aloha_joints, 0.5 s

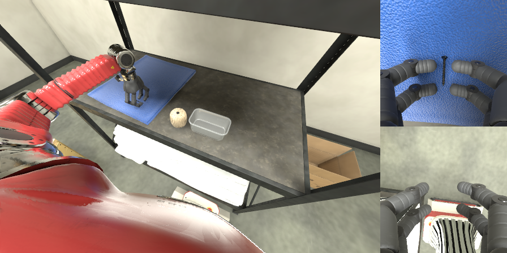R joints 90 122 -130 137 -136 63 20, 141 -513 801, 5 -19 -98, -99 -16 -2, 39, tips 18 -28 147, 18 27 146, -18 27 146, -18 -27 146. L joints 29 64 -24 99 -112 97 20, 448 479 873, 0 0 -100, 100 3 0, 18, tips 18 17 131, 18 -17 131, -18 -16 130, -18 17 130. Torso joints 449. Head 25 54. Camera 95 30 1362, 53 24 -81, 42 -91 0
[0.503, 1.122, -0.423, 1.725, -1.957, 1.697, 0.348, 0.14, 0.018, 0.017, 0.131, 0.018, -0.017, 0.131, -0.018, -0.016, 0.130, -0.018, 0.017, 0.130, 1.570, 2.136, -2.275, 2.395, -2.370, 1.105, 0.348, 0.31, 0.018, -0.028, 0.147, 0.018, 0.027, 0.146, -0.018, 0.027, 0.146, -0.018, -0.027, 0.146, 0.449, 0.430, 0.949]

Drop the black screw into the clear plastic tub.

[0.490, 1.115, -0.430, 1.712, -1.970, 1.676, 0.342, 0.14, 0.018, 0.017, 0.131, 0.018, -0.016, 0.130, -0.018, -0.016, 0.130, -0.018, 0.016, 0.130, 1.570, 2.136, -2.276, 2.395, -2.370, 1.106, 0.348, 0.31, 0.018, -0.028, 0.147, 0.018, 0.027, 0.146, -0.018, 0.027, 0.146, -0.018, -0.027, 0.146, 0.449, 0.430, 0.949]
